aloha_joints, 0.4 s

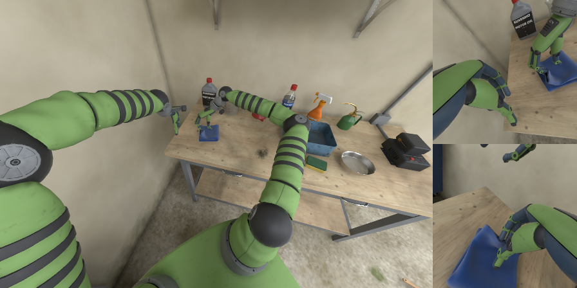R joints 58 61 81 89 -55 61 -41, 668 -325 62, 1 2 -100, 47 88 2, 40, tips 15 13 146, 23 68 143, 6 69 143. L joints -42 39 -6 88 -38 33 39, 629 -139 171, 0 0 -100, -93 37 0, 41, tips 15 -13 147, 23 -69 144, 6 -69 144. Torso joints 457. Camera 42 -41 669, 58 -33 -74, -49 -87 0
[-0.735, 0.688, -0.104, 1.543, -0.661, 0.571, 0.683, 0.34, 0.015, -0.013, 0.147, 0.023, -0.069, 0.144, 0.006, -0.069, 0.144, 1.021, 1.068, 1.412, 1.547, -0.960, 1.065, -0.716, 0.34, 0.015, 0.013, 0.146, 0.023, 0.068, 0.143, 0.006, 0.069, 0.143, 0.457]

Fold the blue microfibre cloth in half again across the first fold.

[-0.735, 0.689, -0.105, 1.544, -0.662, 0.569, 0.684, 0.34, 0.015, -0.012, 0.147, 0.023, -0.068, 0.143, 0.006, -0.069, 0.144, 1.056, 1.019, 1.419, 1.678, -0.978, 1.027, -0.625, 0.34, 0.015, 0.013, 0.146, 0.023, 0.068, 0.143, 0.006, 0.069, 0.143, 0.459]
